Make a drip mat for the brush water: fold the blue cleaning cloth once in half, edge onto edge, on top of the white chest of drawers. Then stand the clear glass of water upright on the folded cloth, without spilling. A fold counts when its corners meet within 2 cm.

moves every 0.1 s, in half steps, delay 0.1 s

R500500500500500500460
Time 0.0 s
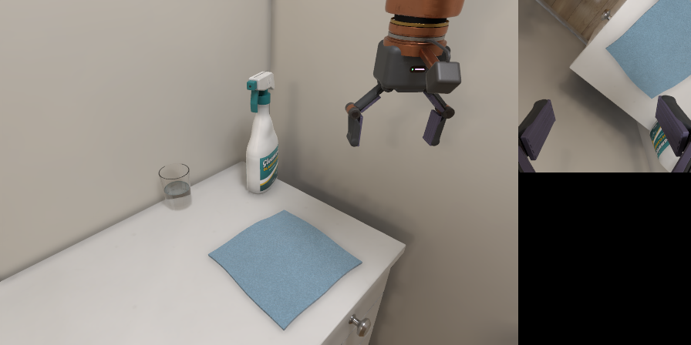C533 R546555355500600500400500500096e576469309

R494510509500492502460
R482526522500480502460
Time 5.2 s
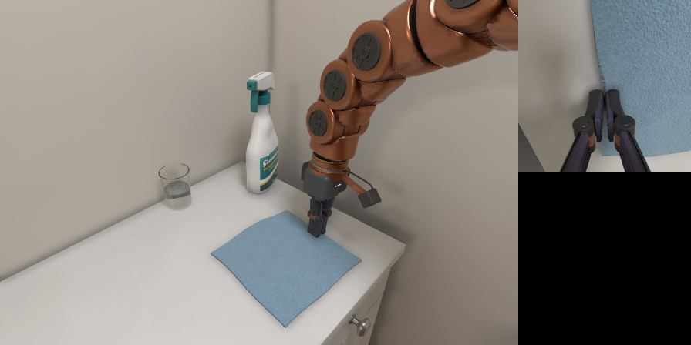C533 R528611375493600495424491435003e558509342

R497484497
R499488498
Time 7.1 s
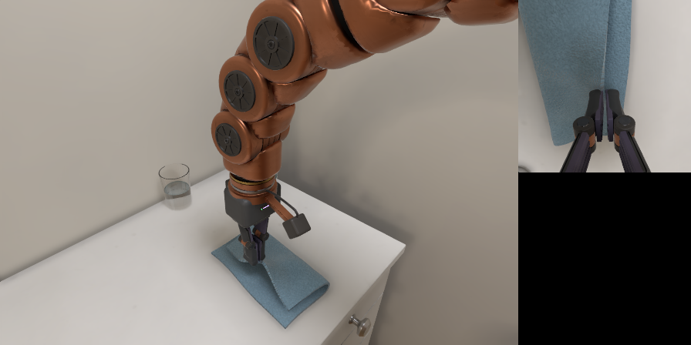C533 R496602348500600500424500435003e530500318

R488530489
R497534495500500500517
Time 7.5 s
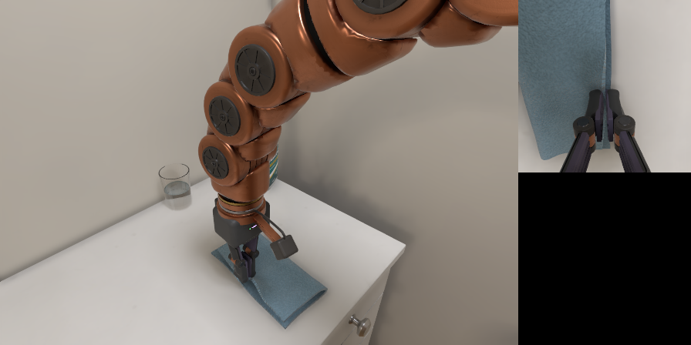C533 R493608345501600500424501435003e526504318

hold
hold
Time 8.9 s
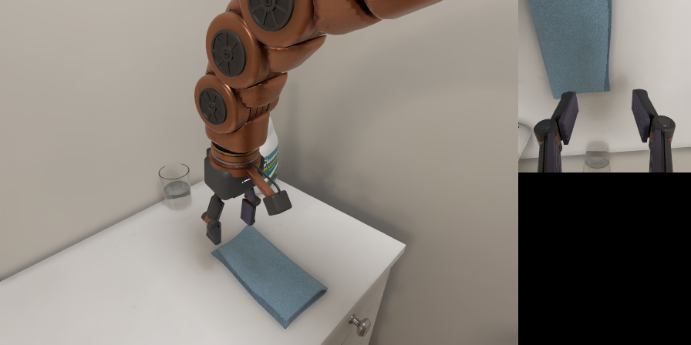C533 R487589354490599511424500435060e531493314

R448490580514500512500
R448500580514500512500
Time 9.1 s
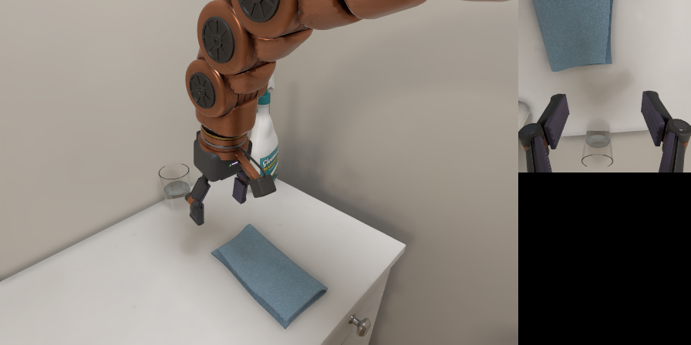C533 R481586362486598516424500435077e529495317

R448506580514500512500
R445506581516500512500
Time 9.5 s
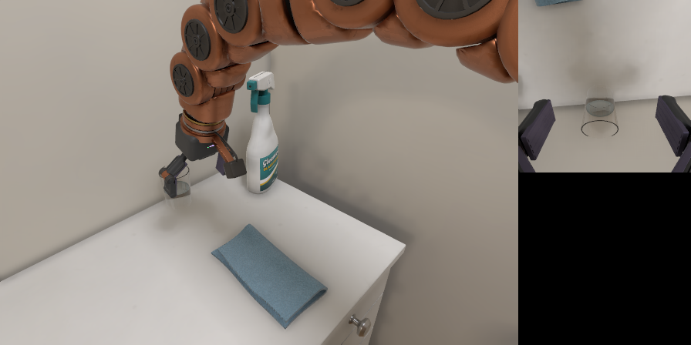C533 R470586379479595524424500435096e522504325

R453512573515500514500
R463512557
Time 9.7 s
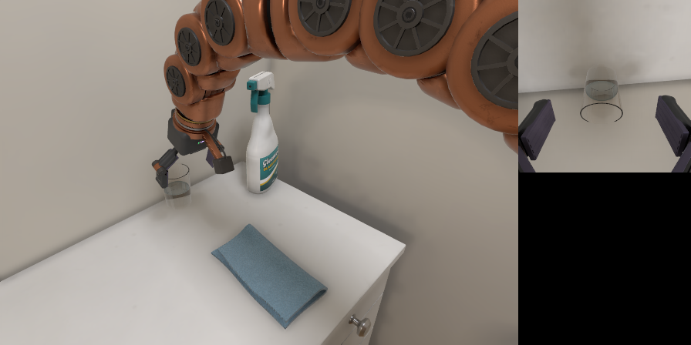C533 R464587388475592529424500435096e519509329

R473510543
R484506523503500503500
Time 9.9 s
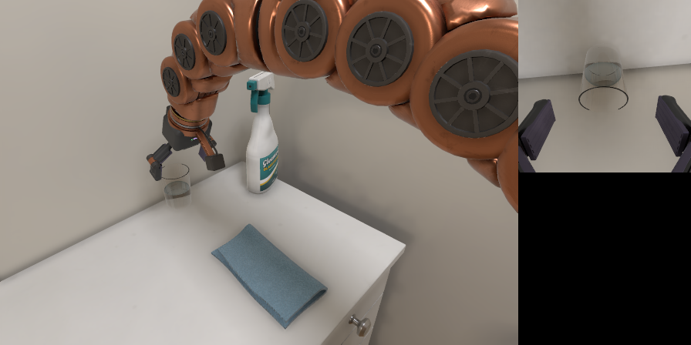C533 R460588395472591532424500434096e517515332

hold
hold
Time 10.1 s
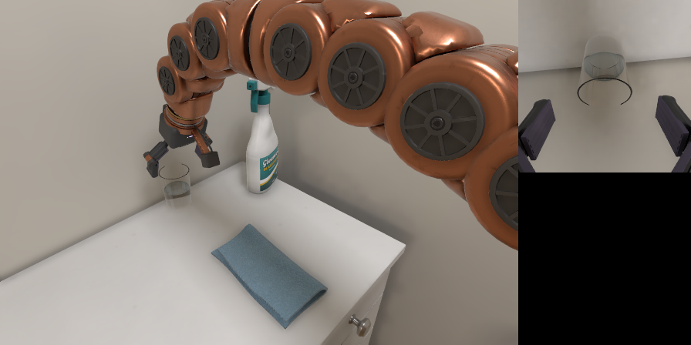C533 R458588397472590532424500434096e515519334

hold
R497520505
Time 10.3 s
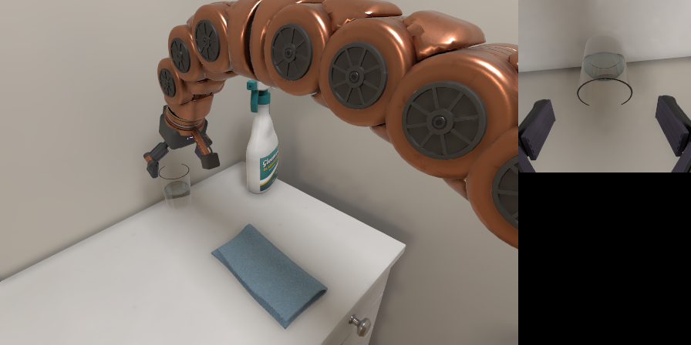C533 R458588397471590533424500434096e515518334

R491540510
R486556517e477556511
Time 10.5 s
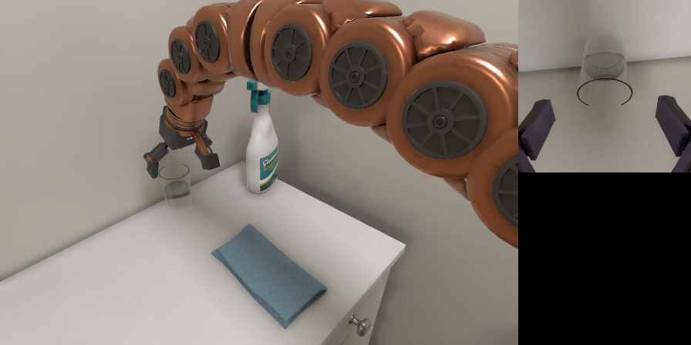C533 R457590398471590533424500434096e515519334

R483556520502500500487
R486552517
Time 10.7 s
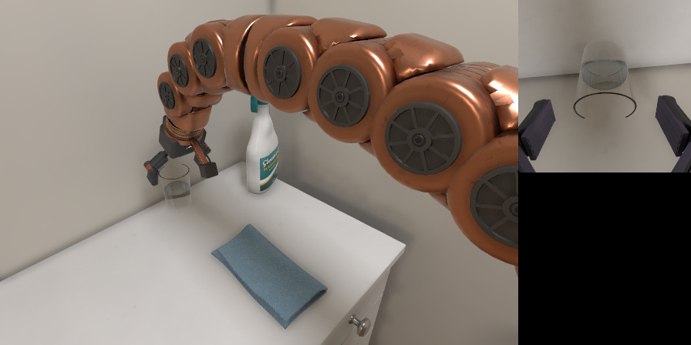C533 R456595399471590533425500434096e513525335

R493532513
R495514503
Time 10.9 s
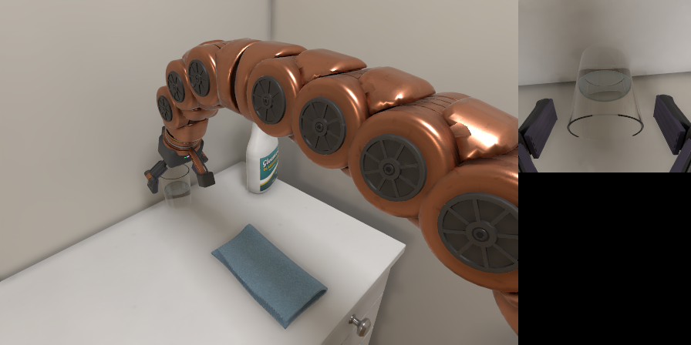C533 R454601402472590533424500435090e510531337

hold
hold
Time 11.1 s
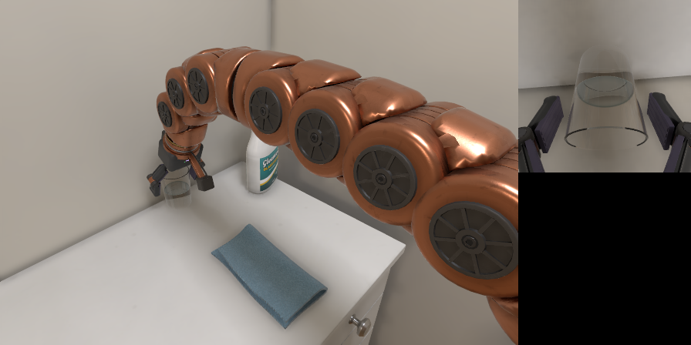C533 R454603402471590533424500434083e510533337

R500500500500500500471
hold
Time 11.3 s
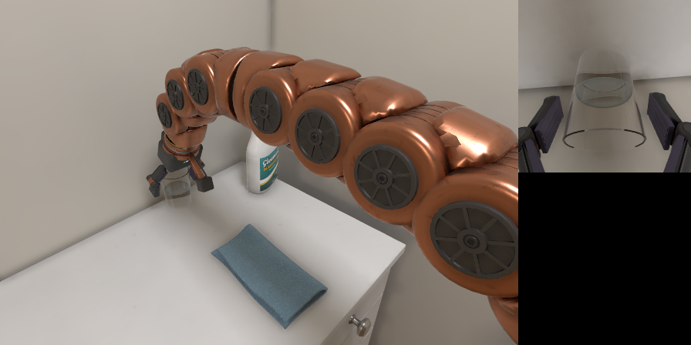C533 R454603402471590533424500434083e510533337

hold
hold
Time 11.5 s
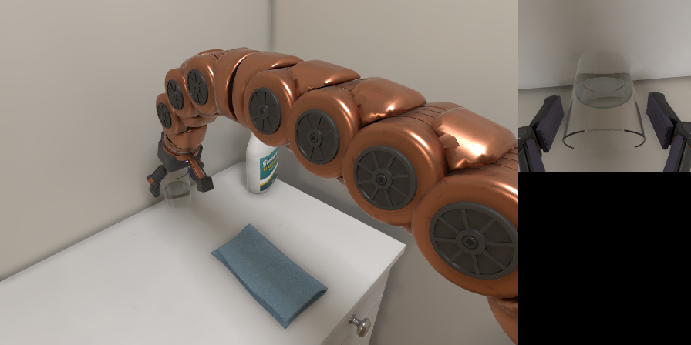C533 R453603402471590533424500434080e510533337

hold
hold
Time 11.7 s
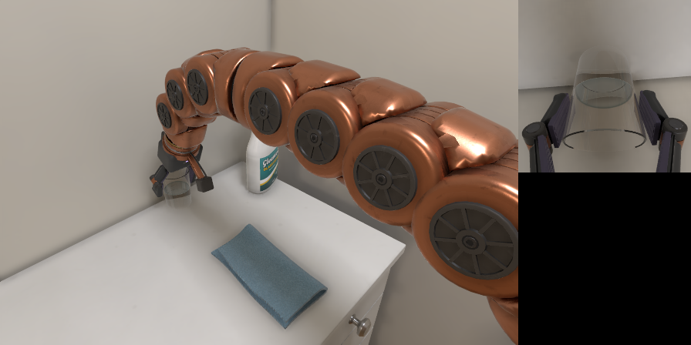C533 R454603402471590533424500434064e510533337

hold
hold
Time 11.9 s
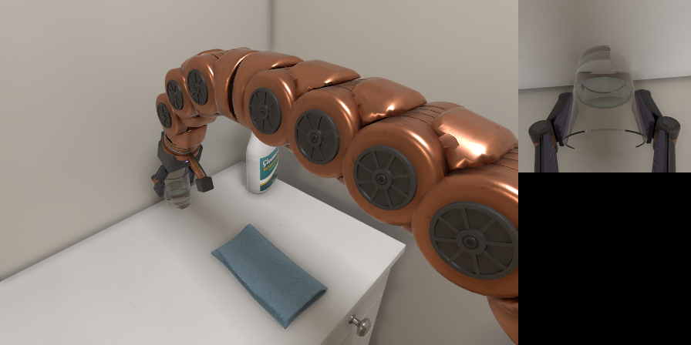C533 R453603402471590533425500434061e510533337

hold
R502500500500500500490
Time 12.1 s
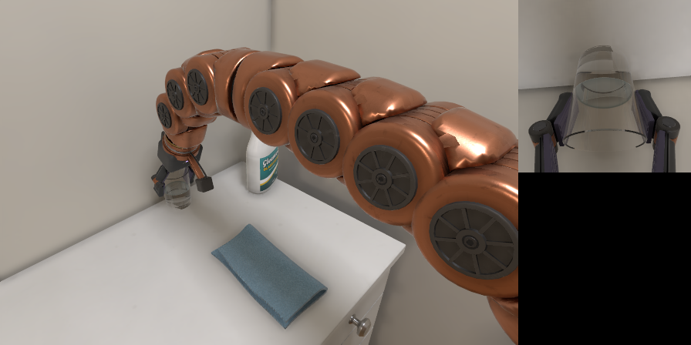C533 R453603402471590533425500434061e510533337

hold
hold
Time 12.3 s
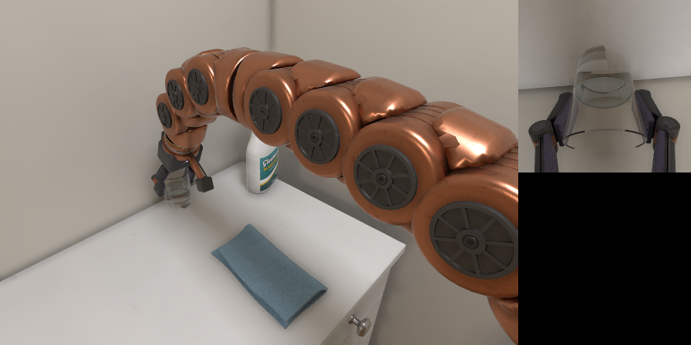C533 R454603402471590533424500434061e510533337

hold
hold
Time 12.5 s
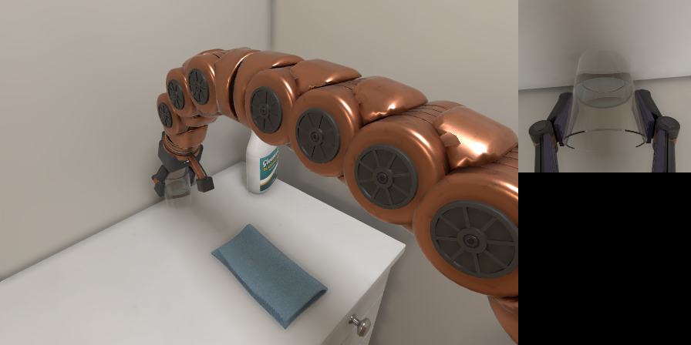C533 R454603402471590533424500434060e510533337

R502488499
R505476495
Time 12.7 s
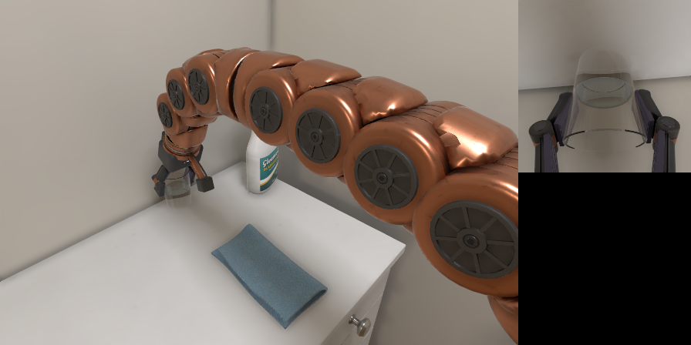C533 R454603402471590533424500434060e510533337

R514466485
R527464476
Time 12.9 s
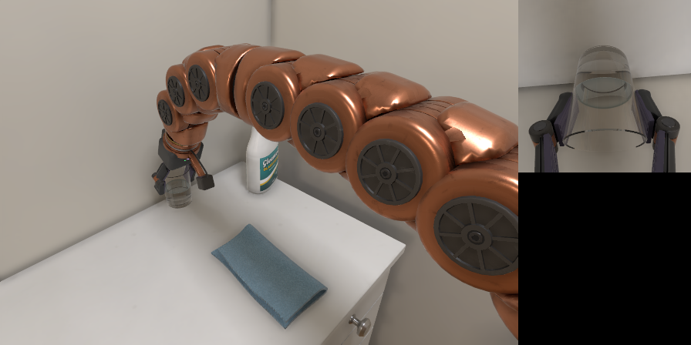C533 R454601402471590533424500434060e511531337

R539466460
R547472450
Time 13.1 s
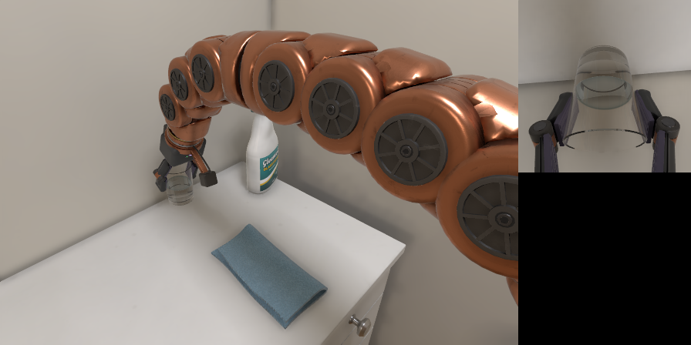C533 R457597399471589534424500434060e513524335

R551478442
R555484441
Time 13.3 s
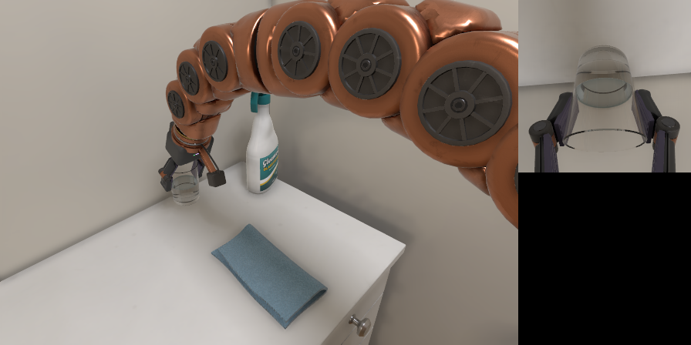C533 R461595394471589534424500434060e518516331

R560490441
R563492437
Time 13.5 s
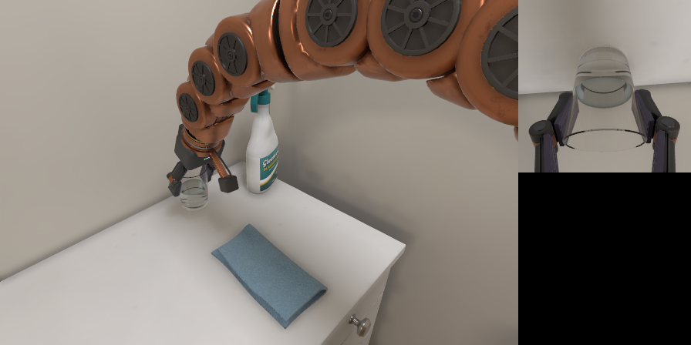C533 R467593387470589535424500434060e523509328

R563492435
R564496433e547460466
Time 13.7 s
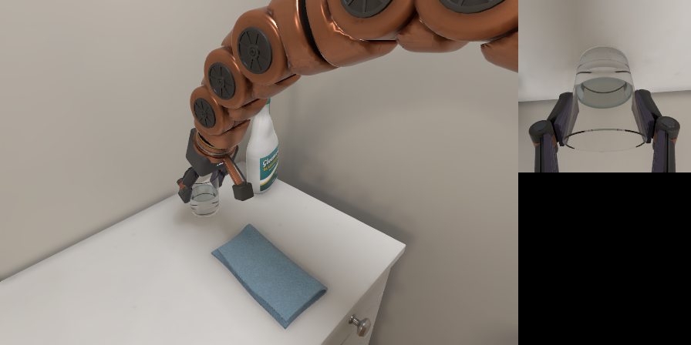C533 R473592381470589535425500434060e529503324

R561498437e545464466
R561502435e542468463
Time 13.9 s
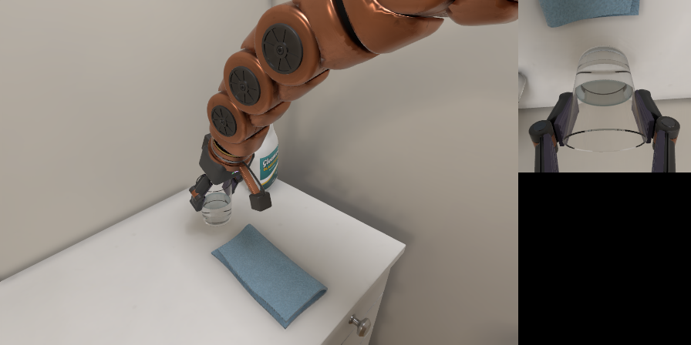C533 R480592373471589534425500434060e534499319

R563504437
R561508437
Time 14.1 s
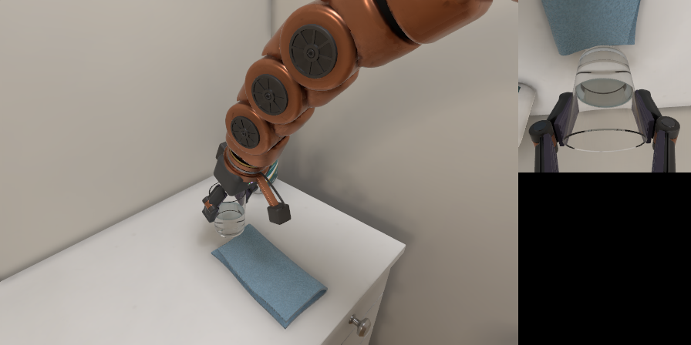C533 R487592366470589535424500434060e538495315

R553510445
R544512455
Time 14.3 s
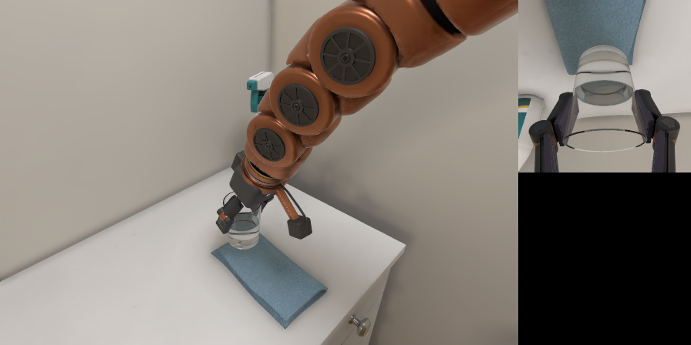C533 R493593359471589534424500434060e542493310

R532516469
R521518480
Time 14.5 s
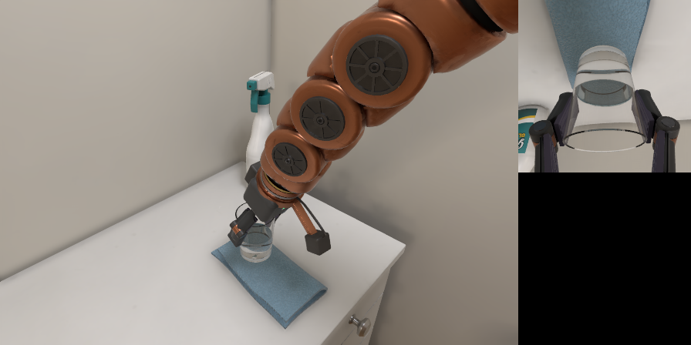C533 R498594354471589534425500434060e544491307

R513516489
hold
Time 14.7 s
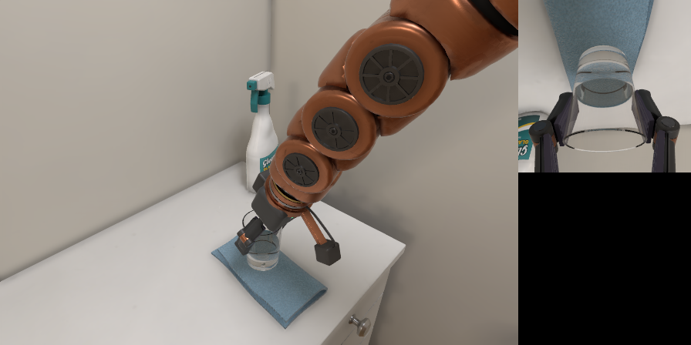C533 R500596352471590534425500434060e545492306

hold
hold
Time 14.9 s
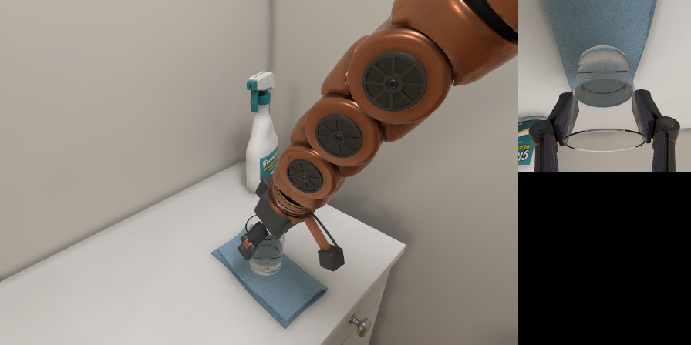C533 R501597351471590533424500434060e545492306

R500500500
R500510500
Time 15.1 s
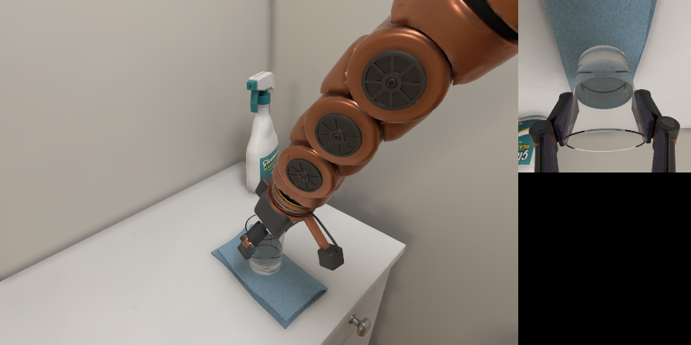C533 R501597351471590533424500434060e545492306

R500518500
R500518500
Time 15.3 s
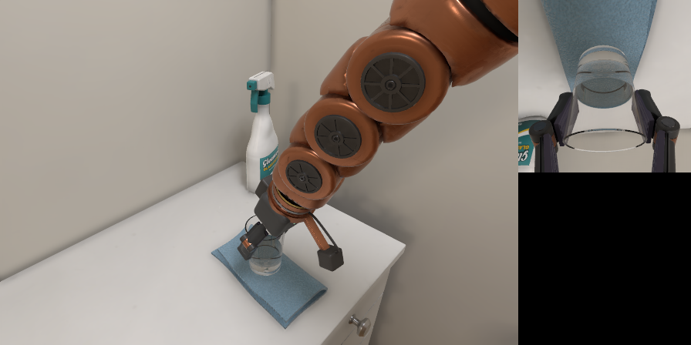C533 R501598351471590533425500434060e545493306

R500512500
hold
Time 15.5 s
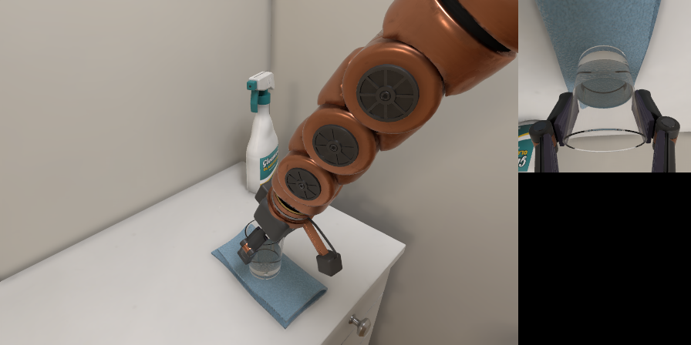C533 R501600352471590533425500434060e543494307

hold
hold
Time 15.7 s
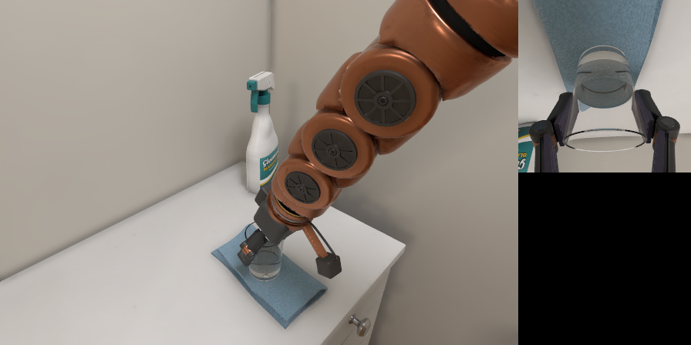C533 R501601352471590533424500434060e543495307

hold
R500502500500500500524
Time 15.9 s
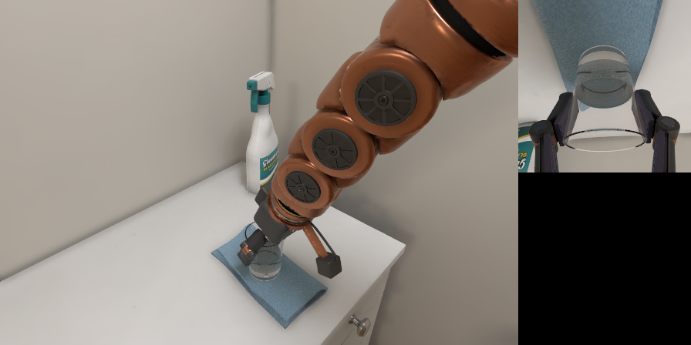C533 R501601352471590533425500434060e543495307

hold
hold
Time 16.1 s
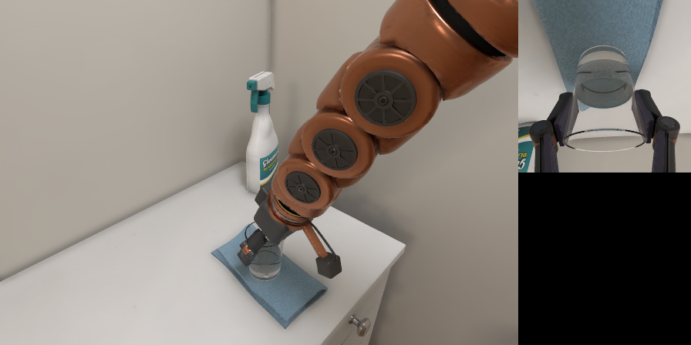C533 R501601352471590533425500434062e543495307

hold
hold
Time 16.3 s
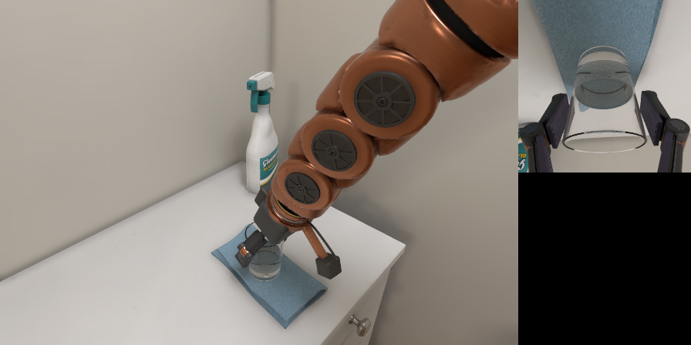C533 R501601352471590533424500434075e543495307

hold
R505488495500500500511
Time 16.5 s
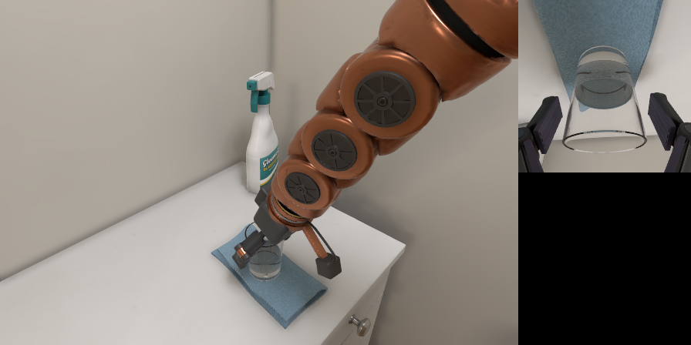C533 R501601352471590533424500434085e543495307

R511468488
R517446481495500495500
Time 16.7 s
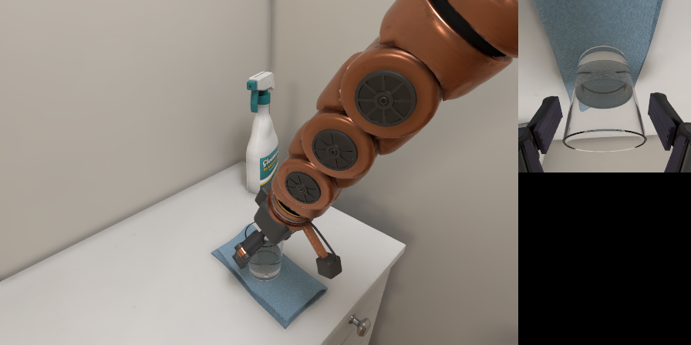C533 R501600351471590533424500434085e544494306

R518432478485500486500
R523420473478502482500
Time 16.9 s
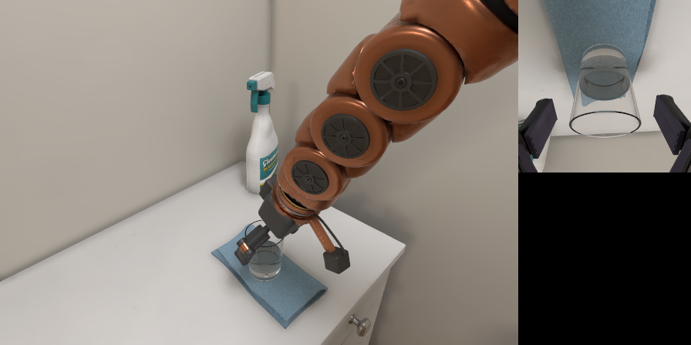C533 R503595349472591532425500434096e547490304

R531416466476502480500
R537418460477500478500
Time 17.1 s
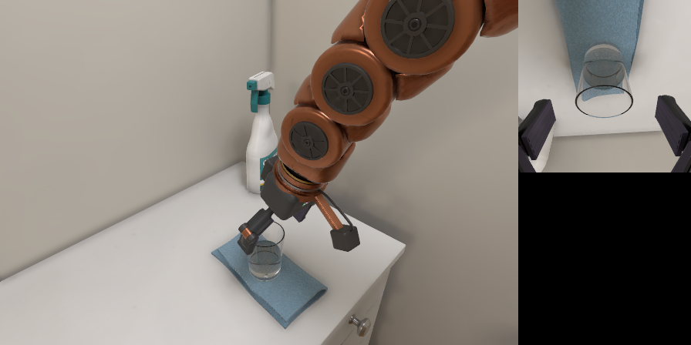C533 R505587346478594525424500435096e551484303

R546430447475500477500
R546446445474500479500
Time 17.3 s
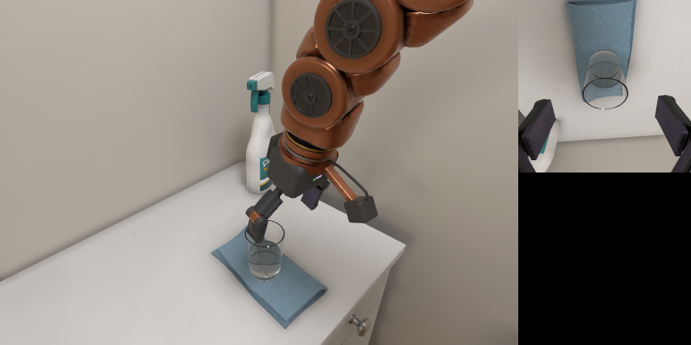C533 R509578342485597517424500435096e555479302

R546470447475500477500
R534490463480500481500
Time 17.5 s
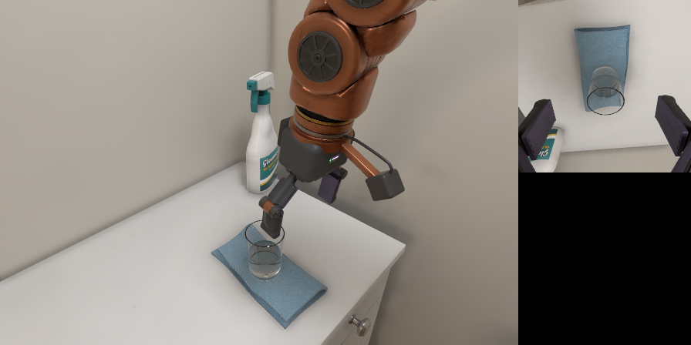C533 R514571336492599509424499435096e559475300

R515498481488500489500
hold
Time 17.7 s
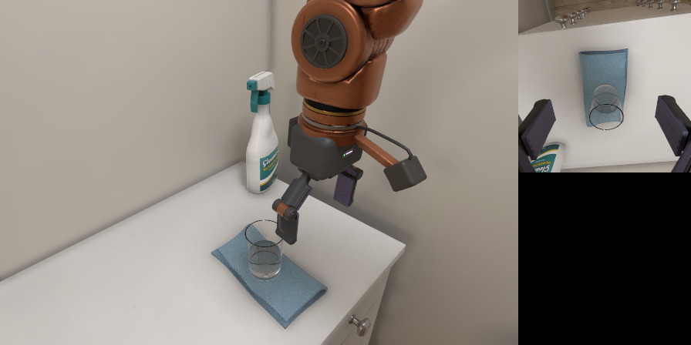C533 R518570331498600502424500435096e559474300

hold
R502500500
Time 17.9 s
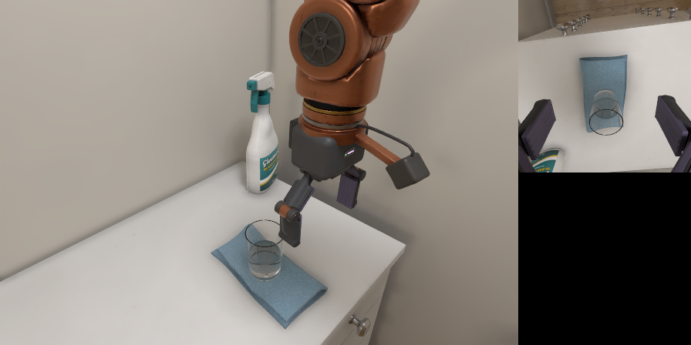C533 R518570331500600500424500435096e558474301

hold
hold
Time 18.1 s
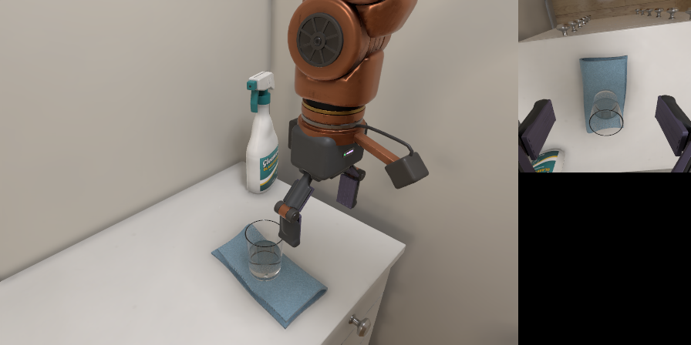C533 R518570331500600500424500435096e558475301

R502500500
hold
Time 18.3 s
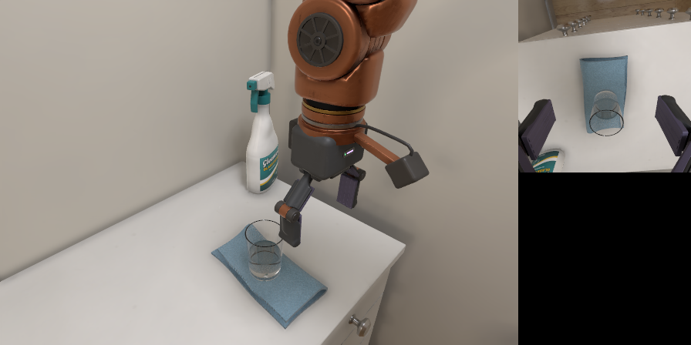C533 R518570331500600500424500435096e558475301

hold
hold
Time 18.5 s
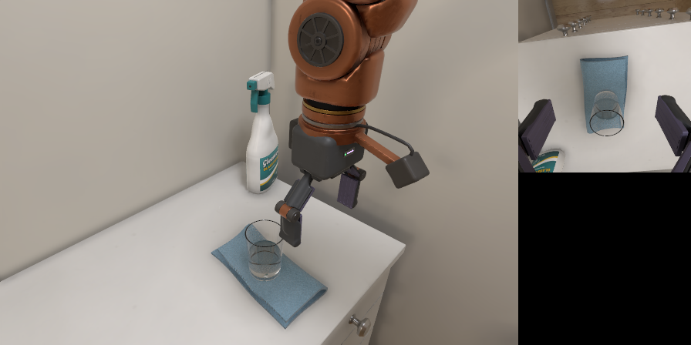C533 R519570331500600499424500435096e558475301

hold
hold
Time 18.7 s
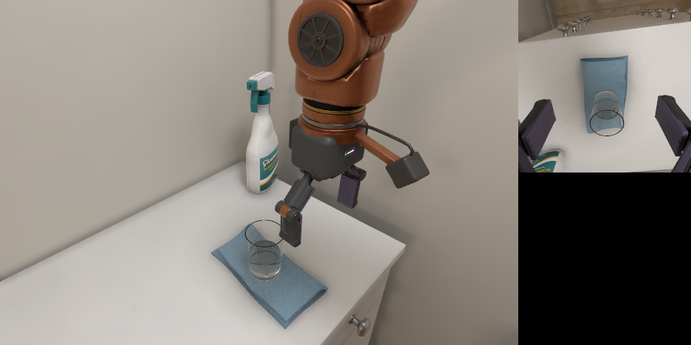C533 R519570331500600499424500435096e558475301

done
